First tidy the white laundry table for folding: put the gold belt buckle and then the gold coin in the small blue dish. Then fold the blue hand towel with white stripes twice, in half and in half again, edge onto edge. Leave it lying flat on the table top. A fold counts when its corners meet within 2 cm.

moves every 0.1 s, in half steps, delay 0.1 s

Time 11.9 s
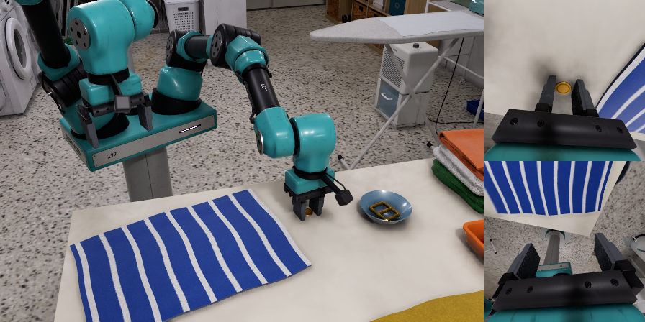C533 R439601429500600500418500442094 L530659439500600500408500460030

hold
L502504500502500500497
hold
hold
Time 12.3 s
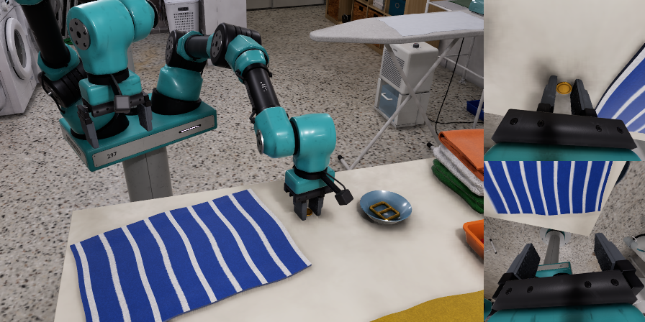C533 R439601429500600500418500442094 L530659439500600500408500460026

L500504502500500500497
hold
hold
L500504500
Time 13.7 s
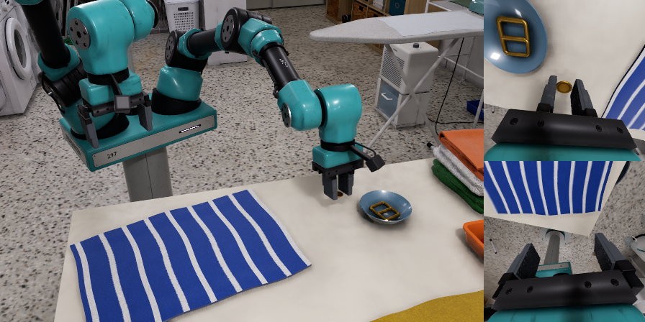C533 R439601429500600500418500442094 L549647439507598482408500460027

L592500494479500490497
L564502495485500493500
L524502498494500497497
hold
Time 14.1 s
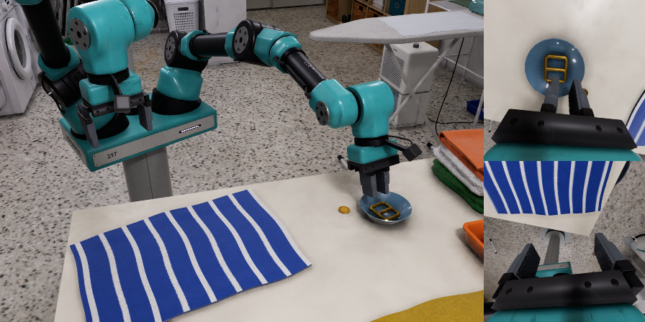C533 R439601429500600500419500442094 L568647438513594469408499460020

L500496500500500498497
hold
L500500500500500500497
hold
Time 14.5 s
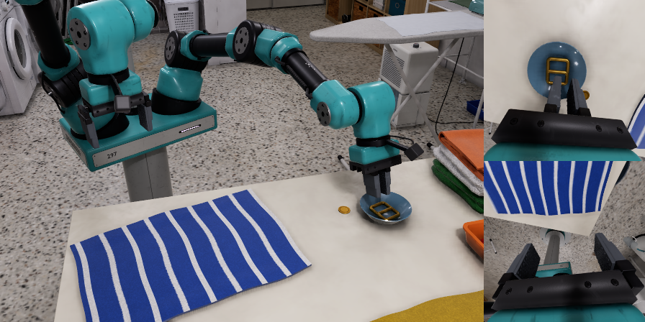C533 R439601429500600500418500442094 L568647438514594468408500460014

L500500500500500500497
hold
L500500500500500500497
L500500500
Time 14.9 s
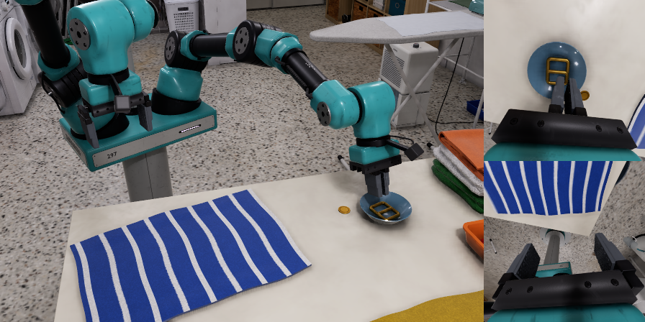C533 R439601429500600500418500442094 L568647438514594468408500460006

L498500500500498500514
L492500501502490502500
L488500501502480504518
L484502502502474504500
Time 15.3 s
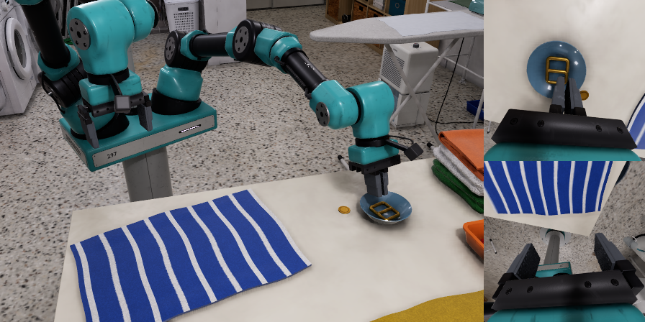C533 R439601429500600500418500442094 L567647438515594469410500457009

L482502504504470504505
L480502504505468506500
L478502504505466506505
L478500504505466506500
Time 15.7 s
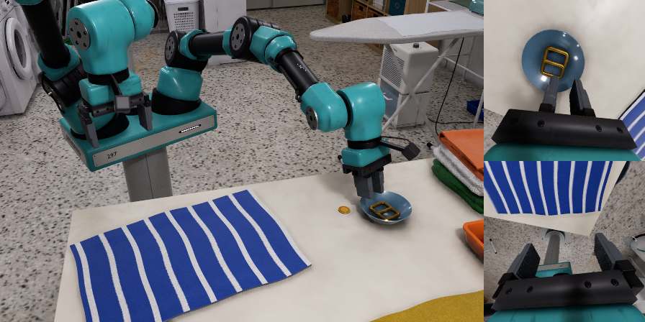C533 R439601429500600500418500442094 L563647439517595475421498439023

L478500502505468506505
L480502504505468506500
L478504504505468506504
L480502502505468506500
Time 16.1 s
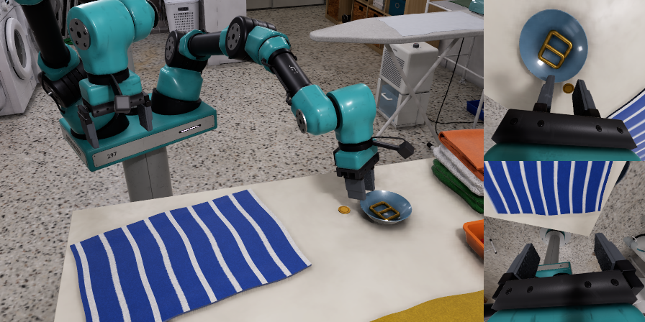C533 R439601429500600500418500442094 L559647440518597483439498421033

L478502502505468506505
L478502504505468506500
L480502504505468506504
L480502502502470504500
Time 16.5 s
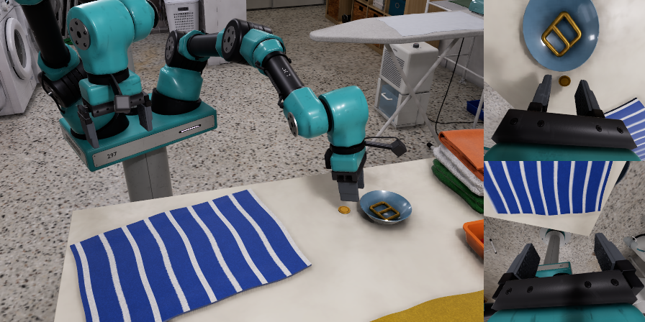C533 R439601429500600500418500442094 L554648441517598491461498408042

L482502502502476504500
L488500503502482504500
L492502501502488502500
hold
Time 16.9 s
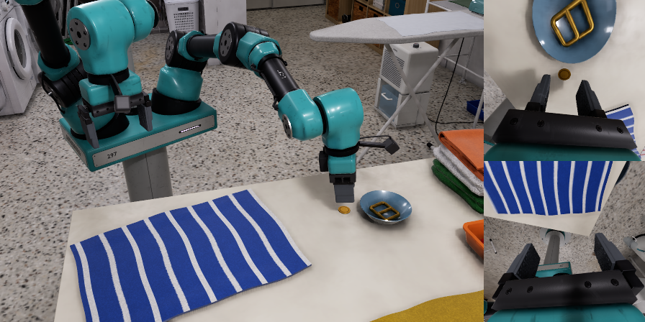C533 R439601429500600500418500442094 L551648441516599496479499402046

L498500500500498500503
hold
L500500500
hold
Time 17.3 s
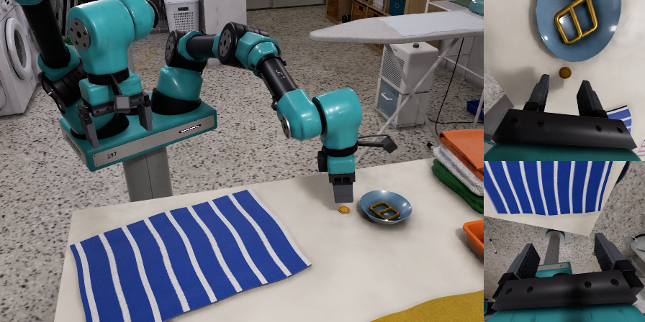C533 R439601429500600500418500442094 L550648441516599497482500402049

hold
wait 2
L508516497500500500495
L515534494500500500493
L517542494
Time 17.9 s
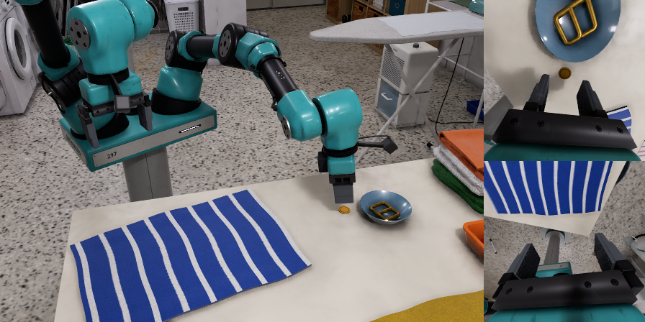C533 R439601429500600500418500442094 L551649441516599497481500402047

L514534497
L512528499
L510520499
L504516498
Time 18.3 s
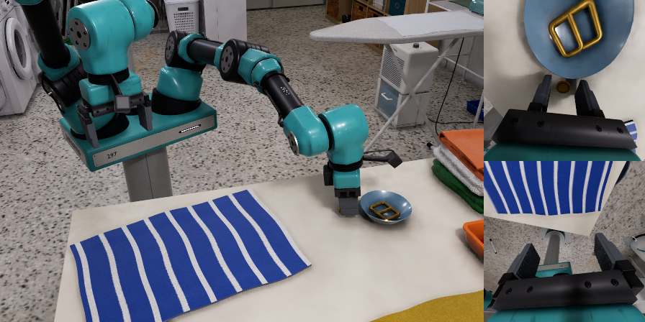C533 R439601429500600500418500442094 L554657440516599497482500402042

L502510498
hold
hold
L500504500502500500497
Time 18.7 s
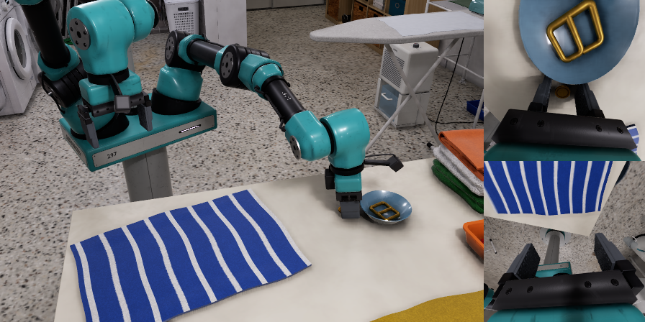C533 R439601429500600500418500442094 L554659440515599497481500402042

hold
L500504500500500500497
hold
L502504502500500500497
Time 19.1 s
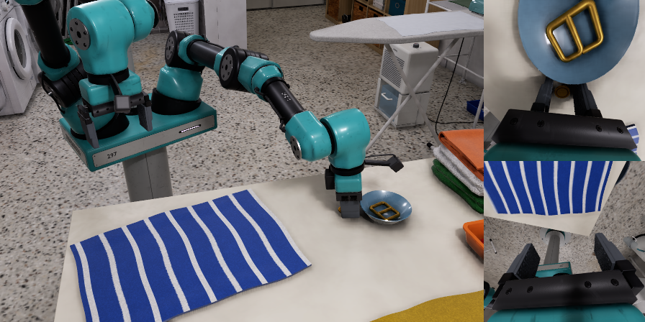C533 R439601429500600500418500442094 L554659440515599497481500402037

hold
L500504500502500500497
L500504500
L500504500500500498497
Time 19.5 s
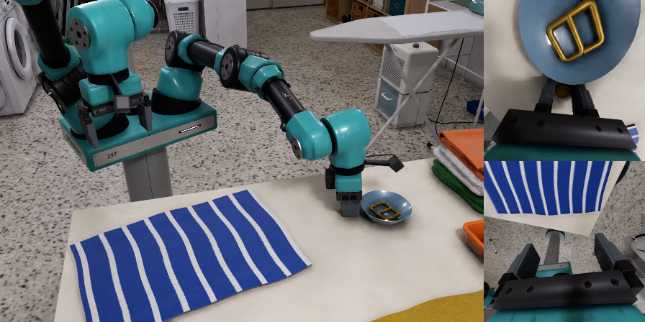C533 R439601429500600500418500442094 L554659440515599497481500402030

hold
L502504502502500500497
hold
L500504500500500500497
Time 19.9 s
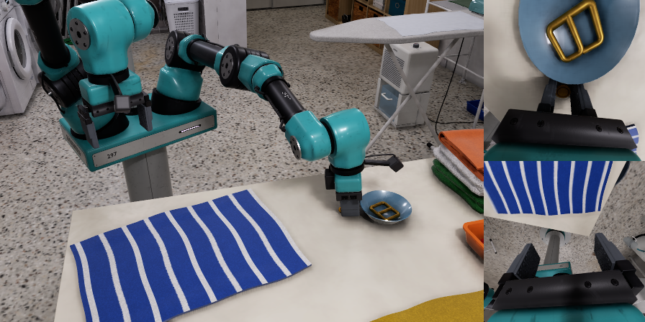C533 R439601429500600500418500442094 L554659440515599497481500402026

hold
hold
L500504500
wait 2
L496482500500508496500
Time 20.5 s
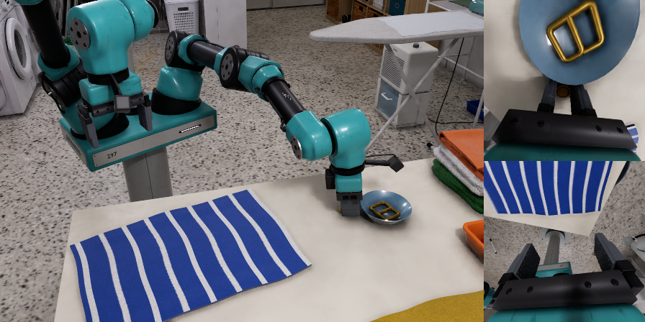C533 R439601429500600500418500442094 L554659440515599497481499402026

L492462501497518494500
L496444500495526492500
L506450497495530490500
L517464494493532491500
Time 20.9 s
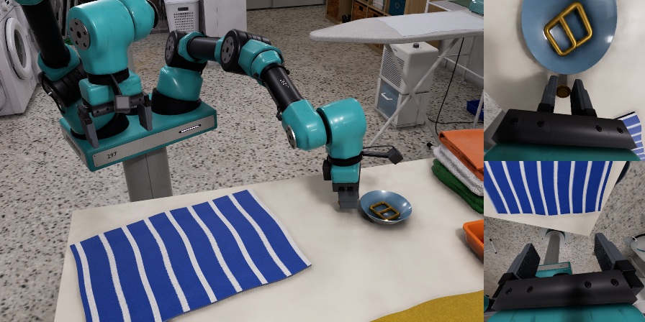C533 R439601429500600500418500442094 L554652440518598493470499405026

L525484493493532491500
L532494495493532491500
L535496492493532491500
L537500492493532491500
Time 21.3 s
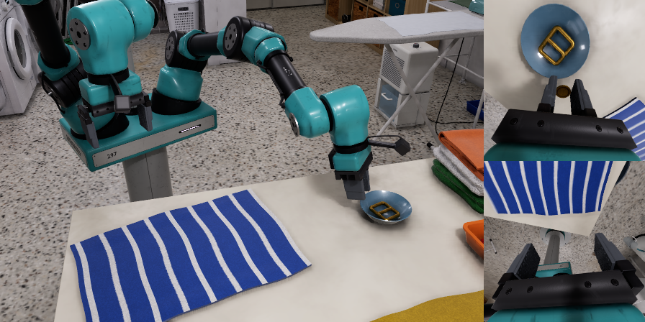C533 R439601429500600500418500442094 L559647439522596483448497415026

L537498492493532491500
L537498492493532491500
L535500492493532491500
L529500493495530490500
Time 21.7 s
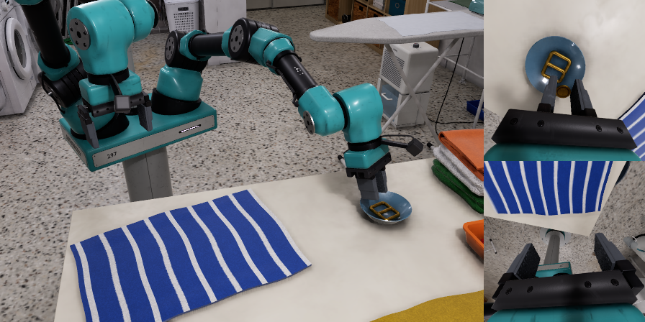C533 R439601429500600500418500442094 L567647437523593473428498430026

L523502494495526492500
L521512492495516494500
L521516490498506498500
L511514491
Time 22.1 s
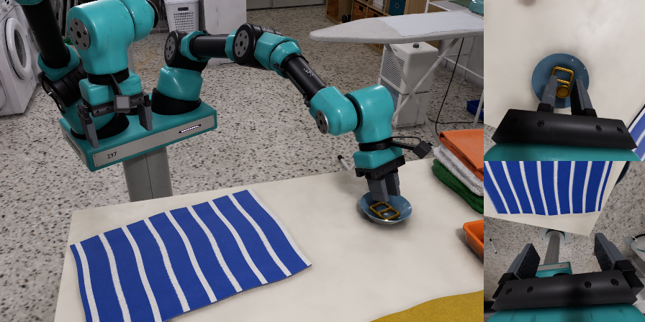C533 R439601429500600500418500442094 L572647435523591465417500445026

hold
hold
hold
L500508498
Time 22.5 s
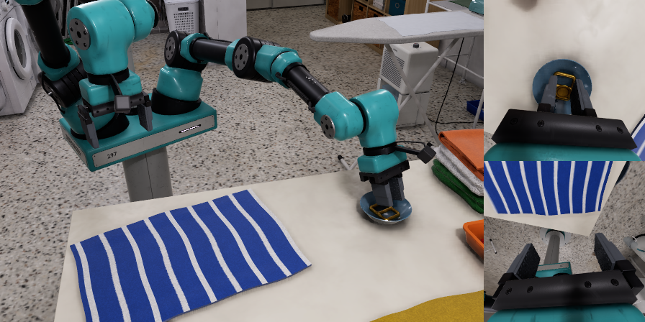C533 R439601429500600500418500442094 L574649434523591465416500445026

L500516498
L502520498
L502516498500500500509
L502512498
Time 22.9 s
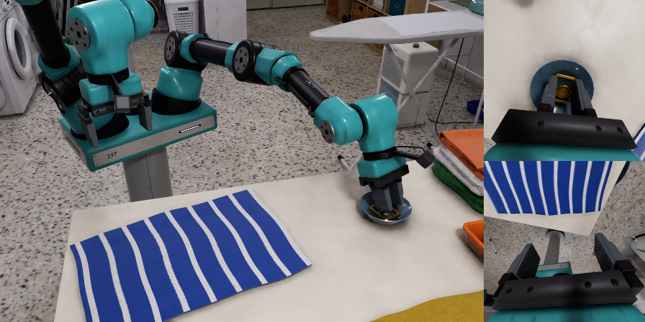C533 R439601429500600500418500442094 L574652434523591465416500445026

hold
hold
hold
hold
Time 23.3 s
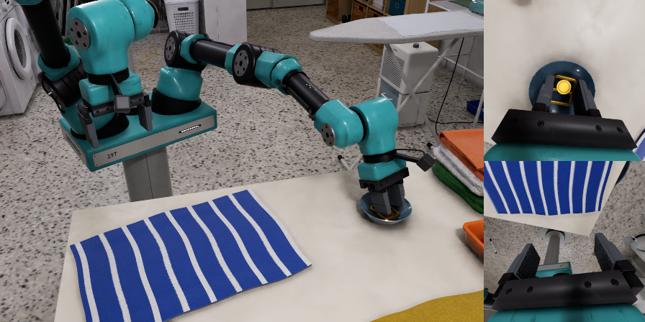C533 R439601429500600500418500442094 L574653434523591465416500445035

R496508498500494500500 L493476511
R490516497498488500495 L484452522
R483522496498480500500 L473438527500506498500
R481528494498476500495 L462452526504512498500
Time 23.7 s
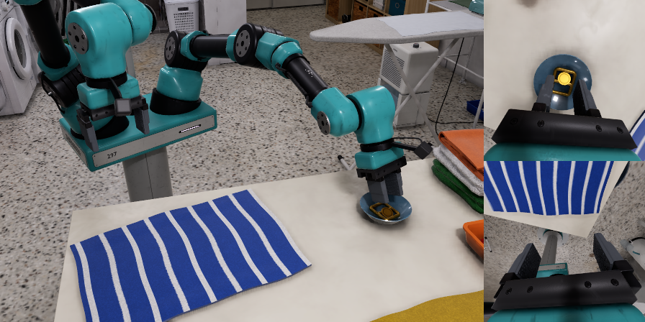C533 R437603428500600499422499437089 L572647437523591465416500446035

R479530494498474500500 L456460523506522497500
R479532492498472500497 L454476519508530497500
R479532492498472500500 L449486515510534497500
R479532494498474502497 L445488516510534495500
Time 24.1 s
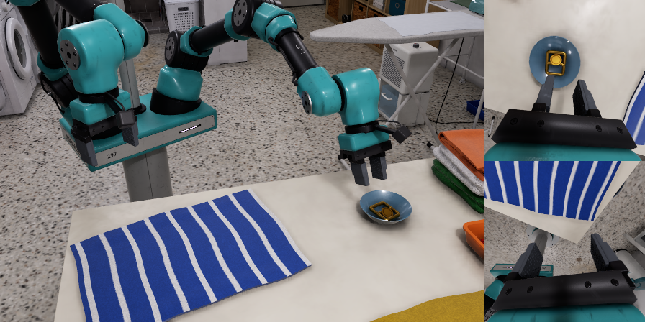C533 R433610427500600498437499422083 L562640441519592465408505462035

R479530494498474502500 L445490516510534495500
R479530494498474500496 L447488516510534495500
R479532492496474500500 L447488514510534497500
R479532492496472500497 L447490516510534497500
